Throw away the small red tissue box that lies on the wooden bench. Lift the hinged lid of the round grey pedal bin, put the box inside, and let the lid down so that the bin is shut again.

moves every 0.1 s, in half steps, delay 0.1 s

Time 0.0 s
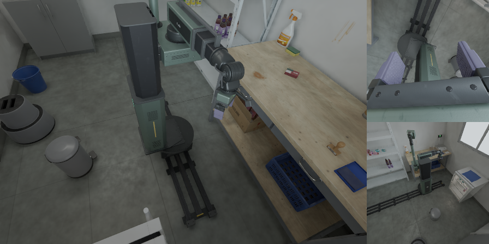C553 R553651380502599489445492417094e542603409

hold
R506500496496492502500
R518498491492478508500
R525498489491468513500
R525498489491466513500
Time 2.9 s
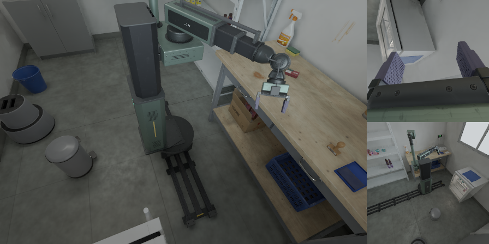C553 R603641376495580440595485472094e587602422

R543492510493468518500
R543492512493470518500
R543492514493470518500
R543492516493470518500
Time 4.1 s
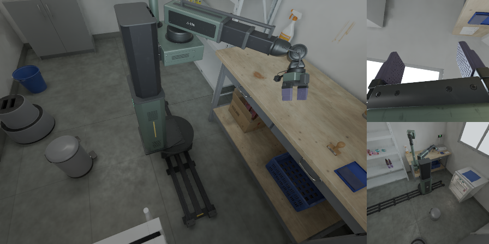C553 R632636388508569428587531539094e607602436

R546494528491472521500
R546494530491472521500
R533496522495478514500
hold
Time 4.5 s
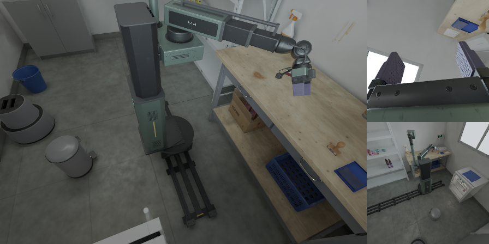C553 R641635394513566426572545553094e613602441

hold
R500500500500500500500
hold
R511498509496492506500
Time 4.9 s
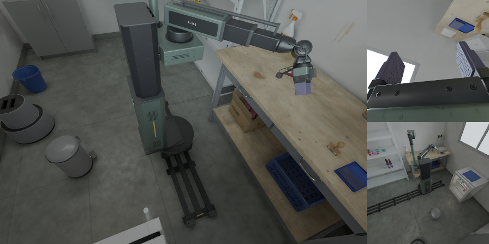C553 R641635394513566426571545554094e613602441

R529496522493480514500
R542496534491474519500
R544496536491472521500
R544496536491470523500
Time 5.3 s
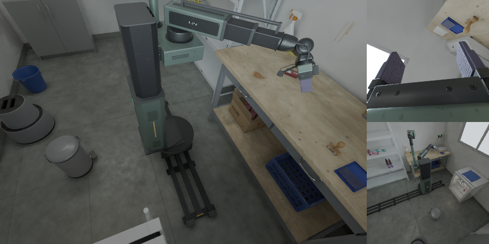C553 R649634400518564425554557562094e618603447

R544494538491472521500
R542494540491472521500
R540494540491472523500
R540494540491472521500
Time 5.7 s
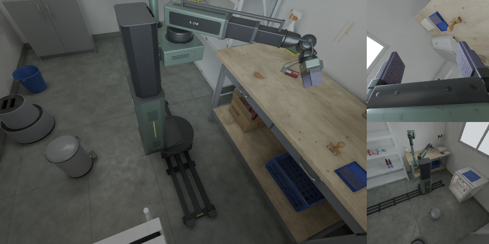C553 R658633409524562425529569566094e624602454

R540496540489472521500
R540496542489472521500
R540496544489474521500
R538494544487474521500
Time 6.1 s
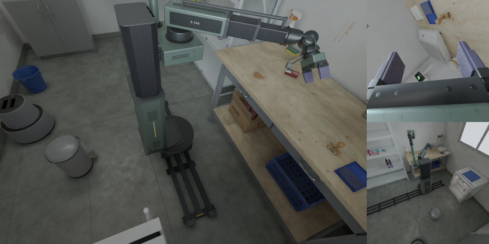C553 R668631420530560426499578562094e629602462

R537496546487472519500
R537496546487472519500
R537496546487474521500
R535496546487474521500
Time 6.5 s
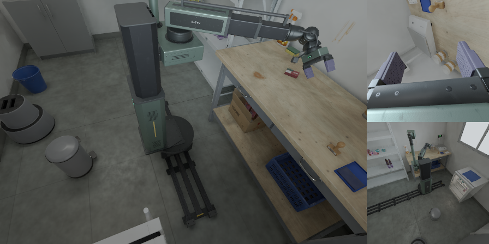C553 R676631429536557426478582553094e634603470

R535496548487474519500
R533496550487474519500
R533496552487474519500
R531496550485474519500
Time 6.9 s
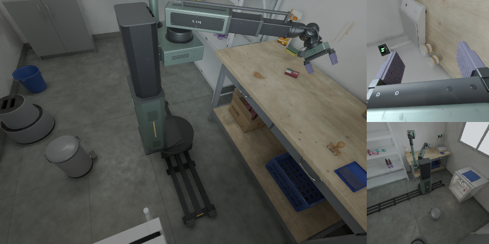C553 R684630441543555428453581535094e638603479

R531496552485476519500
R531496552485476519500
R531496552485474519500
R529496555485474519500
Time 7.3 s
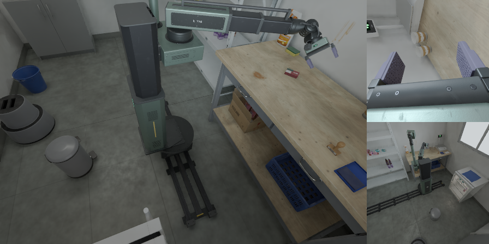C553 R690629452547554430438577518094e642603488

R527496555485476519500
R525496557485476519500
R525496557485476517500
R523498557483476517500
